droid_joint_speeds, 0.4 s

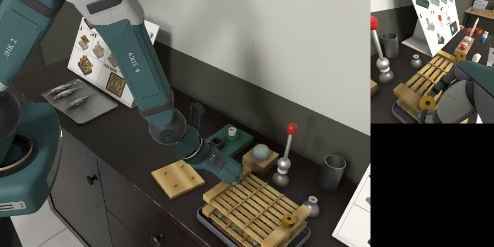R joints 5 28 133 -22 50, 545 -8 963, 27 44 -86, 72 -68 -13, 12, tips 15 28 124, 16 65 125, 7 45 63. Torso joints 708. Base. Camera 343 -625 1597, 12 79 -60, 99 -15 1

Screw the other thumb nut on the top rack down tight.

[0.01, 0.23, 0.25, -0.97, 0.72, 1.00, 0.000, 0.000, 0.000, 0.000, 0.000, 0.000, 0.000, 0.000, 0.000, 0.000, 0.000, 0.000, 0.000]
